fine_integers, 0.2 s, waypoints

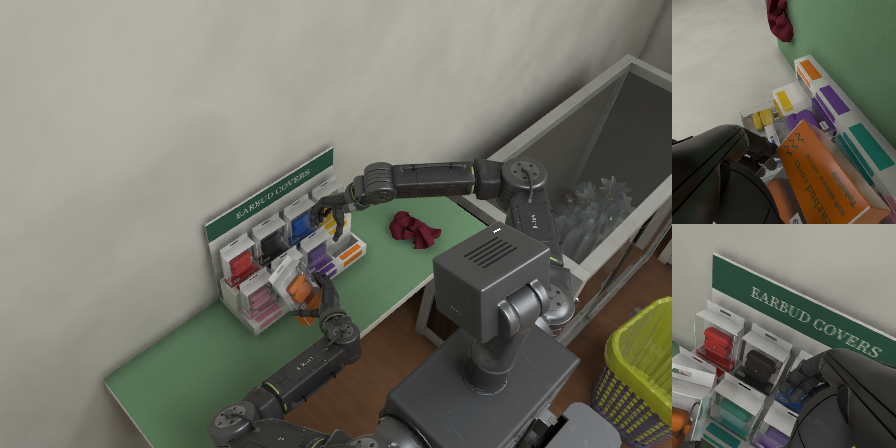R 574 -158 1115, -8 35 -93, 100 5 -6, 55, tips 12 5 104, 18 73 105, 3 73 105, -11 74 102, -23 75 92. L 522 -55 999, 88 25 -41, -30 95 -7, 81, tips 12 12 102, 18 -89 104, 4 -84 105, -10 -85 102, -23 -82 89. Base. Camera -88 467 2207, 46 -46 -76, -68 -73 3
57393,-15790,111548,-19521,-20339,-2933,5535,1250,545,10430,1803,7348,10543,315,7332,10503,-1055,7392,10213,-2278,7530,9160,52186,-5481,99871,-3448,19661,1288,8060,1151,1185,10247,1763,-8946,10409,393,-8445,10521,-1003,-8471,10175,-2347,-8153,8911,0,0,0

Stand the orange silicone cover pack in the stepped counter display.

57391,-15803,111551,-19518,-20341,-2935,5560,1251,522,10427,1800,7367,10542,318,7350,10505,-1053,7410,10213,-2274,7502,9170,53372,-10906,99749,-1714,18067,1421,7074,876,-536,10470,1710,-7461,10813,386,-7286,10519,-957,-7723,10270,-2349,-8239,8919,-2,-2,0
